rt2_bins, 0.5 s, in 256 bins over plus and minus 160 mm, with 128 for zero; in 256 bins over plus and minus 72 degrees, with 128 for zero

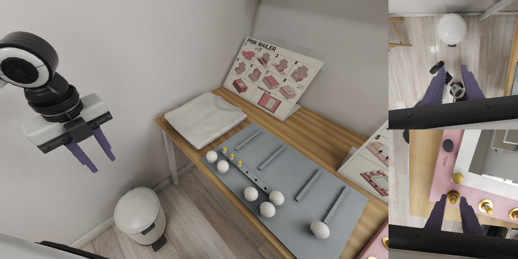R 91 -640 55, 0 0 -100, 79 -62 0, 30. L 319 302 224, 0 0 -100, 86 -51 0, 36. Base. Camera 148 19 586, 67 16 -73, 23 -97 0

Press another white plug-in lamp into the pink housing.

0 152 160 155 128 128 128 195 128 128 128 128 128 128 184 128 128 128
